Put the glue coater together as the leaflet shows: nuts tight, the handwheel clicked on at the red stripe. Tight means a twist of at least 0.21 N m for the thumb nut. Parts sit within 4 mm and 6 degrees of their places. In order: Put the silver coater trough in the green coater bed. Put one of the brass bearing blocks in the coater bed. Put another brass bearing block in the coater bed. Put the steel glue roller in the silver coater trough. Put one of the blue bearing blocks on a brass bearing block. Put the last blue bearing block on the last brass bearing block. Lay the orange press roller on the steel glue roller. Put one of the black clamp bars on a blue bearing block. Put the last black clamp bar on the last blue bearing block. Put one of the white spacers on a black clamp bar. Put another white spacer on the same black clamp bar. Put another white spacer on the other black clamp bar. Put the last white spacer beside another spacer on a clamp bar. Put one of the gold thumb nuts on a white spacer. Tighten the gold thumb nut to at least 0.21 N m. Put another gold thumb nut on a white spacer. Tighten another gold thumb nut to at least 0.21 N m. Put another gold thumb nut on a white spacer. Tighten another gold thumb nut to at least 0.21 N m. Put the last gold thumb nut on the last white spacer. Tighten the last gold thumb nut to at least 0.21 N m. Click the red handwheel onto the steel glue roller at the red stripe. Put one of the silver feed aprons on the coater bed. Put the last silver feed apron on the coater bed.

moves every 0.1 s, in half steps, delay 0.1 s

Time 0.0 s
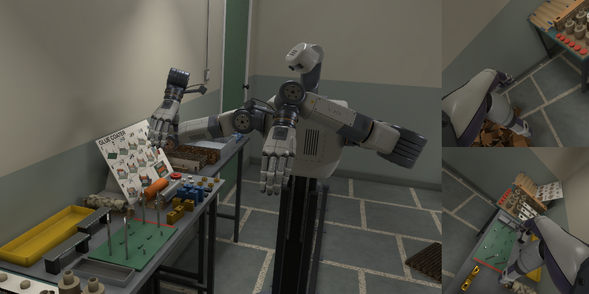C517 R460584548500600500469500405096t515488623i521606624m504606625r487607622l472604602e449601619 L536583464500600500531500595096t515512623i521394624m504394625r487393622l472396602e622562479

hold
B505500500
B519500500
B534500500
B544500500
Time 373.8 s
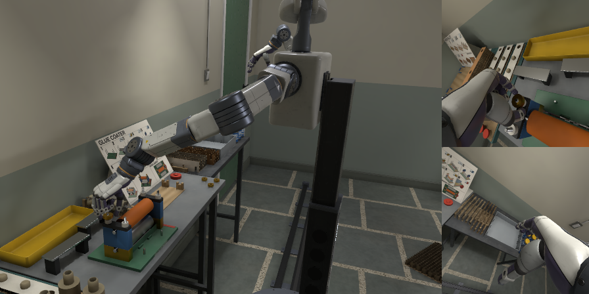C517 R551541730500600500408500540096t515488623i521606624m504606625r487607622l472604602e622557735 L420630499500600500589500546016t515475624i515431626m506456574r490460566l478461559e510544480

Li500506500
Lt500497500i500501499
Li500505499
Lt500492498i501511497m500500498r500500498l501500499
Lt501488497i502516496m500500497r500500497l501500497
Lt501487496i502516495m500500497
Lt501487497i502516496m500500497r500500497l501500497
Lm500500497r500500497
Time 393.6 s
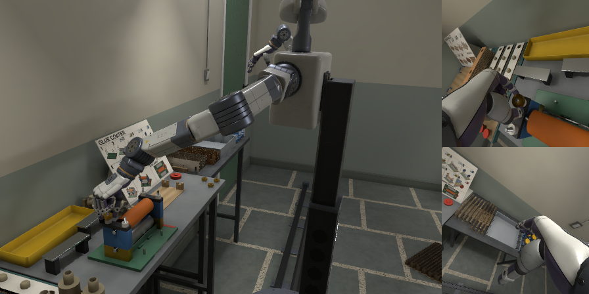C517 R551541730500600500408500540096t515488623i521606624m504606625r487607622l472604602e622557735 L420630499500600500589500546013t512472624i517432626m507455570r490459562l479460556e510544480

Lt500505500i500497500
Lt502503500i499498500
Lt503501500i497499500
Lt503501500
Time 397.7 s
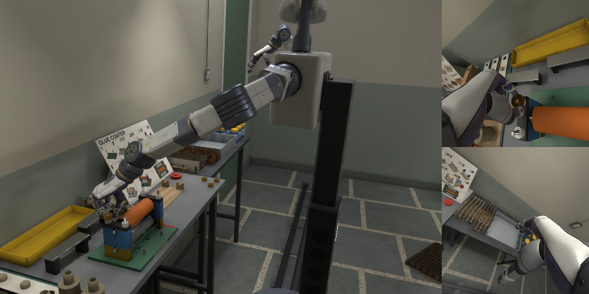C517 R551541730500600500408500540096t515488623i521606624m504606625r487607622l472604602e622557735 L420631499500600500599500515011t517471624i515434625m506455563r490457556l478458551e511540479

L500498500500512500500t498475491
L500498500500512500500
L500498500500510500500
L500500500500510500500
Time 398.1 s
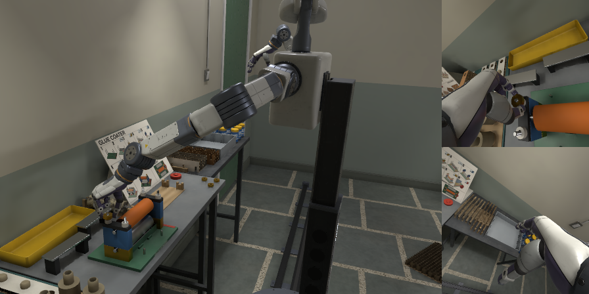C517 R551541730500600500408500540096t515488623i521606624m504606625r487607622l472604602e622557735 L420631499500600500600500507011t517471624i515434625m506455563r490457556l478458551e511539479

L500500500500512500500
L500500500500512500500
L500500500500512500500
L500500500500512500500t496476491i505526490
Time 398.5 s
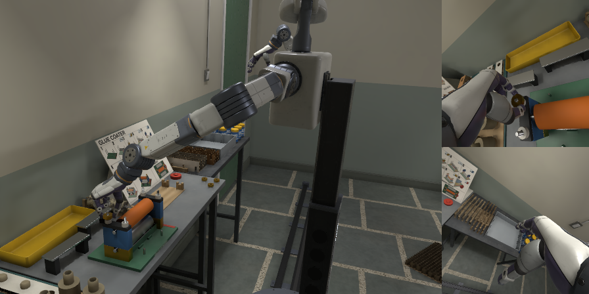C517 R551541730500600500408500540096t515488623i521606624m504606625r487607622l472604602e622557735 L420631499500600500600500499011t518470624i515434625m506455563r490457556l478458551e511539479

L500500500500512500500
L500500500500512500500
L500500500500510500500
L500500500500506500500
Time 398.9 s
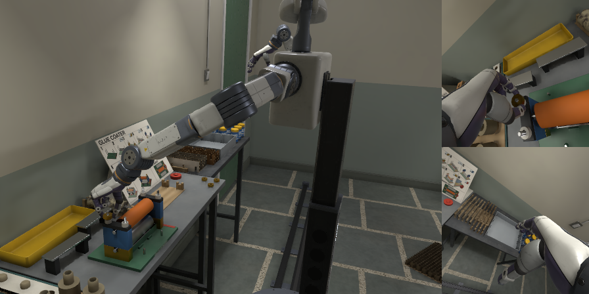C517 R551541730500600500408500540096t515488623i521606624m504606625r487607622l472604602e622557735 L420631499500600500600500492011t518470624i518434625m506455563r490457556l478458551e511538479

L500500500500504500500
L499500501500506500500
hold
L500500503500504500500
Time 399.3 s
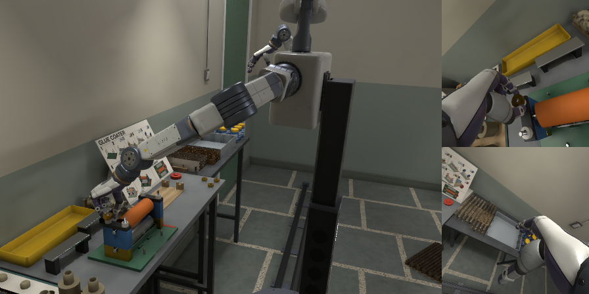C517 R551541730500600500408500540096t515488623i521606624m504606625r487607622l472604602e622557735 L420630499500600500599500489011t519471624i518434625m506455563r490457556l478458551e511539479

L500500503500506500500
L499500501500506500500
L500500500500506500500
Lt494475490
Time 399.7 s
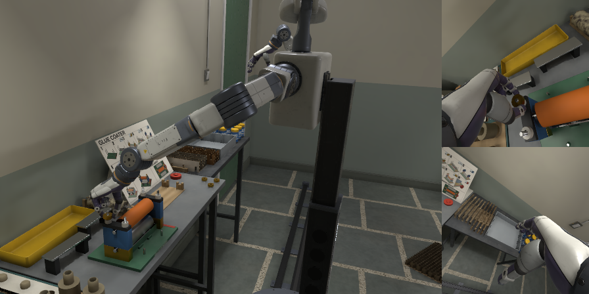C517 R551541730500600500408500540096t515488623i521606624m504606625r487607622l472604602e622557735 L420630499500600499599500486011t519471624i518434625m506455563r490457556l478458551e511539479

L500500503500506500500
hold
L500500500500506500500
L499500493t498475490i500521491
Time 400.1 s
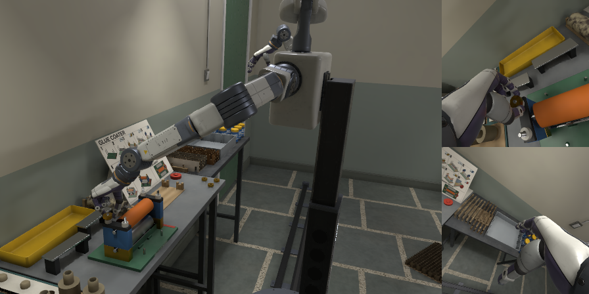C517 R551541731500600500408500540096t515488623i521606624m504606625r487607622l472604602e622557735 L420631501500600500599500483009t515470624i519437625m506455563r490457556l478458551e511539479

L497500491500504500500
L497500491500504500500
L496500490500504500500
L497500489499504499500
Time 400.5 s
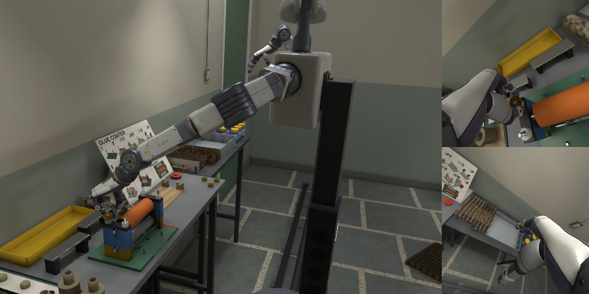C517 R551541731500600500408500540096t515488623i521606624m504606625r487607622l472604602e622557735 L420631501500600500598500480009t515470623i517437624m506455563r490457556l478458551e511539479

L497500489499506499500
L497500489499508501500
L497500489499506501500t501475491i503522492
hold
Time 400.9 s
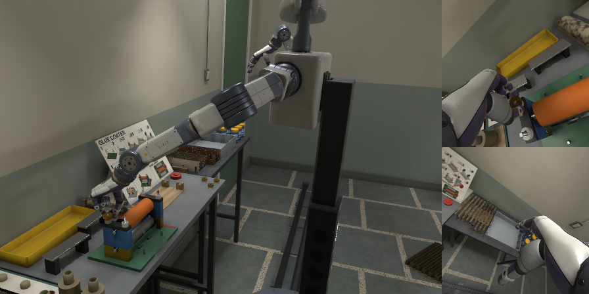C517 R551541731500600500408500540096t515488623i521606624m504606625r487607622l472604602e622557735 L420631501500600500597500476009t515470623i517437624m506455563r490457556l478458551e511539479

hold
hold
L499502499500500500500
hold
hold
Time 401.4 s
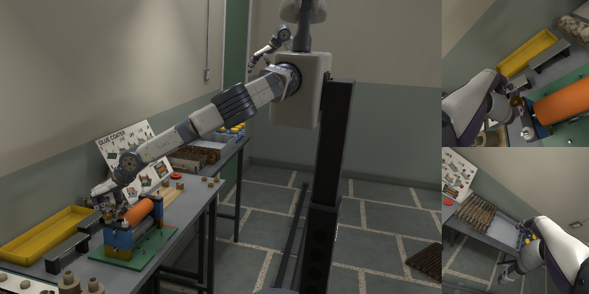C517 R551541731500600500408500540096t515488623i521606624m504606625r487607622l472604602e622557735 L420631501500600500597500476008t516470623i518437625m506455563r490457556l478458551e511539479

hold
L499502499
hold
hold
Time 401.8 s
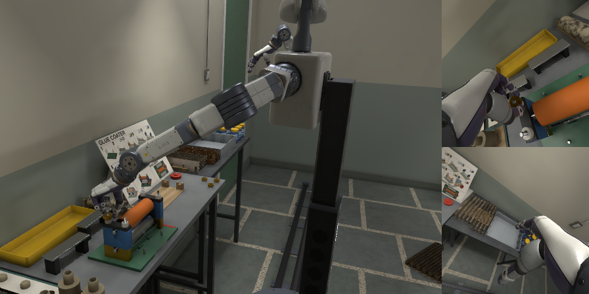C517 R551541731500600500408500540096t515488623i521606624m504606625r487607622l472604602e622557735 L420631501500600500597500476009t515470624i518437625m506455563r490457556l478458551e511539479

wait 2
Lt500487496i500511496
Lt501500500i500501500
Lt500502500i500498500
Lt500504500i501496500
Lt499510500i500489500m500501503r500501502l500501501
Lt499512500i498487500m500501506r500504503l500500503
L501500501t499508500i497492500m500500506r500501505l500501504
